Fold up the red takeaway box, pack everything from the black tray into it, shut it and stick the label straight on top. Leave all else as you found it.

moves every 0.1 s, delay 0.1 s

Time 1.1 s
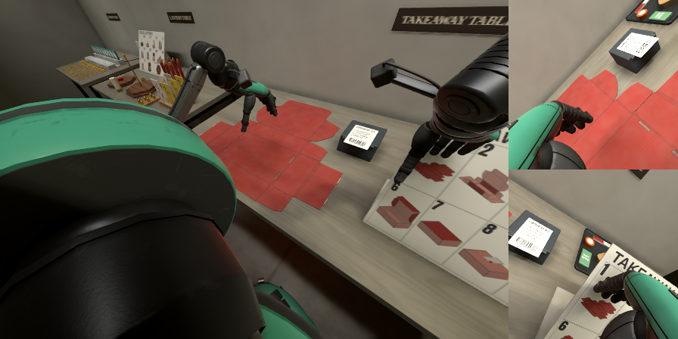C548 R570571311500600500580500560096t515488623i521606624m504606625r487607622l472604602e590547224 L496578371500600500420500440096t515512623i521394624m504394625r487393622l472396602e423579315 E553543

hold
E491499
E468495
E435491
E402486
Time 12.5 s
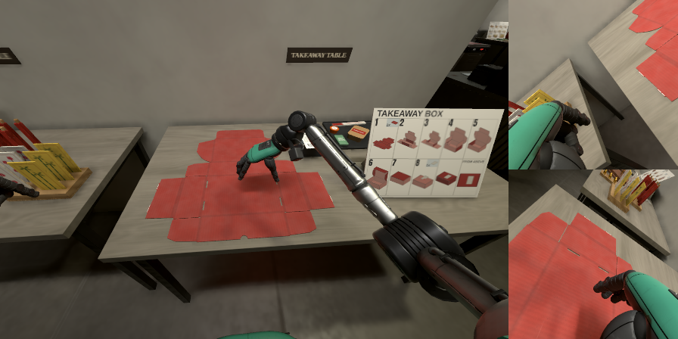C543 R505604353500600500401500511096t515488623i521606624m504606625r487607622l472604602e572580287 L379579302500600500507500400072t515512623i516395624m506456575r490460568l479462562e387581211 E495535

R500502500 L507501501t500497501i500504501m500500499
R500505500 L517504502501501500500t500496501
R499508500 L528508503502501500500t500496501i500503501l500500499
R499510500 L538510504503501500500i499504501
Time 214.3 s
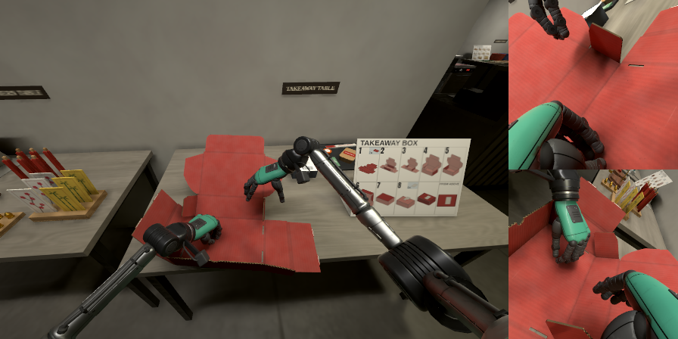C539 R510613353500600496401500511096t515492624i521604625m504604625r487604622l472603603e574586286 L466642334507599512449514415004t515463625i521443625m504443625r487442622l473441609e404598237 E495535

R498508508490501499500t500510500i500490500m500488500r500489500
R498508507490501499500t500510499m500488500r500488500l500492503
R498508507490500499500t499510500m500488500r500488500l501490503
R498508508490500499500t499511500i500495499m500488500r500488500l500491502
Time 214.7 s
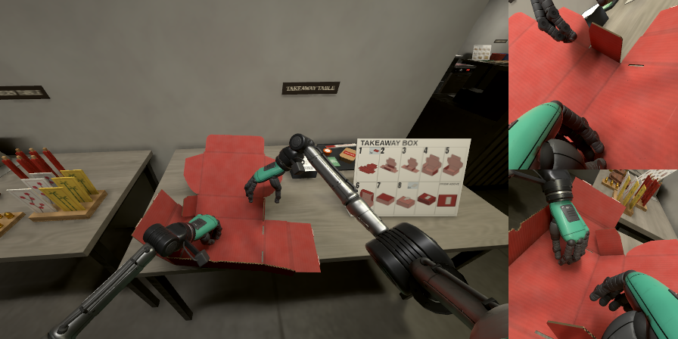C539 R509617355501598479401503511068t515507624i521591626m504589625r487588622l472591608e567581292 L466643334507599512449514415005t515463624i521443625m504443625r487442622l473441609e404598237 E495535

R498508508490501500500t500512500i500490500m500488500r500488500l500492501
R498509507491501500500t500511500i500489500m500488500r500488500l500492500
R499511504494500500500t500509500i500489500m500490500r500495500l500488500
R500513500t500508500i500489500m500494500r500495500l500488500
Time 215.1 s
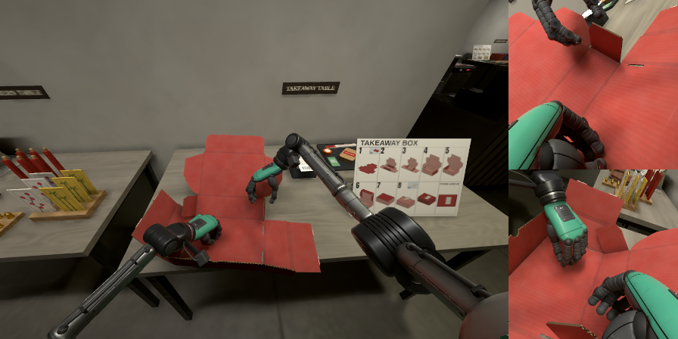C539 R508619357501595467401505512045t515518624i521581626m504576625r487576622l472581609e561577295 L466643334507599512449514415005t515463624i521443625m504443625r487442622l473441609e404598237 E495535

R500514497t500504500i500488500m500495500r500495500l500495500
R501514497500501499500t500503500i500494500m500495500l500495500
R501512498t500503500i500493500m500495500r500495500l500495500
R500509499t500504500m500496500r500495500
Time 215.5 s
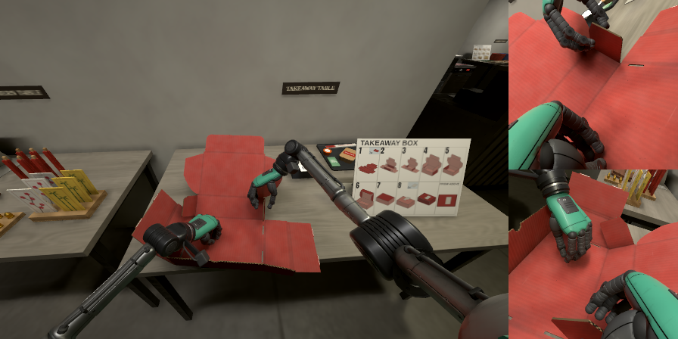C539 R508625355501594466401505512030t515524625i521569626m504569625r488570622l472572609e561579295 L466643334507599512449514415005t515463624i521443625m504443625r487442622l473441609e404598237 E495535

Rt500504499i500496499m500499500
Rt501514497i500492498m500496499
Rt500504500i500497500m500496500r500496500l500497500
Ri500497500m500495500r500495500l500495500
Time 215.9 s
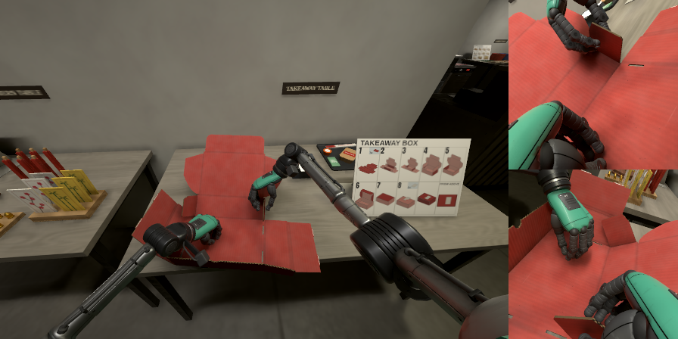C539 R508626354501594467401505512013t515534623i521561625m504564625r488565622l472567609e561580294 L466643334507599512449514415005t515463624i521443625m504443625r487442622l473441609e404598237 E495535

Rt500499502i500498501m500496501r500495500l500495500
Rt500502500i500496500m500495500r500495500l500495500
Rt500505500i500496500m500495500r500495500l500495500
Rt500506500i500495500m500494500r500495500l500495500
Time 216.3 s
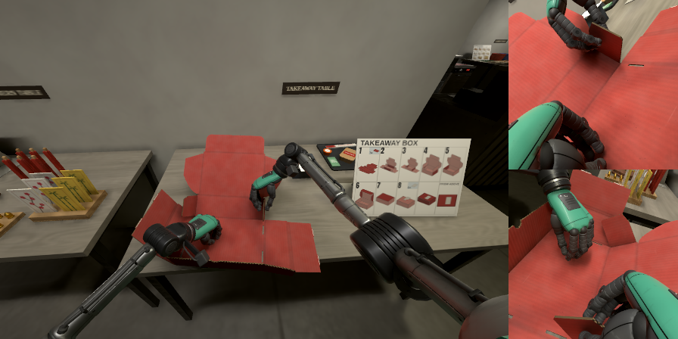C539 R508626354501594467401505512009t515534624i521558625m504558625r488559622l472561609e561580294 L466643334507599512449514415005t515463624i521443625m504443625r487442622l473441609e404598237 E495535

Ri500495500m500495500r500494500l501495500
Rt500505500i500495500m500495500r500494500l501495500
Rt500505500i500495500m500496500l500495500
Rt501511496i500495498m500497498r500495500l500495500
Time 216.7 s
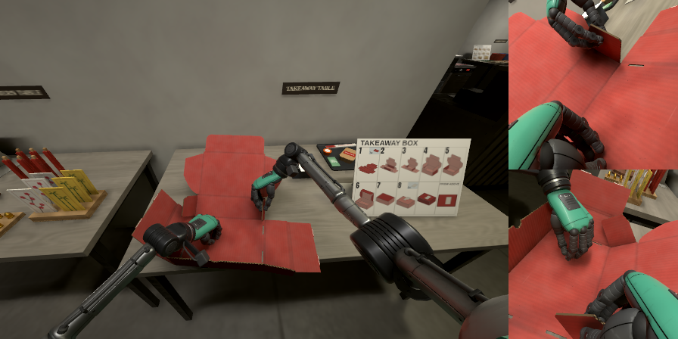C539 R508626354501594467401505512001t515538625i521554626m504553626r487553622l473555609e561580294 L466643334507599512449514415005t515463624i521443625m504443625r487442622l473441609e404598237 E495535

Rt503527488i499487494m500494496r501496498
Rt506539476i498481489m501490493r501493497
Rt506540476i498479489m501489494r501492496 Lt500505502
Ri497477488m501488494r501493497l501497499
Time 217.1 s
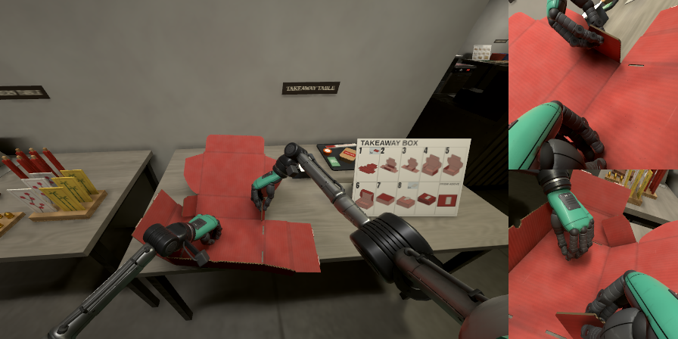C539 R508626354501594467401505512000t516542624i521553625m504553625r487552622l472552609e561580294 L466643334507599512449514415005t515463624i521443625m504443625r487442622l473441609e404598237 E495535

Rt505538477
R500501500501500500500r502492497
R500501498504500500500
R500502495507501499500
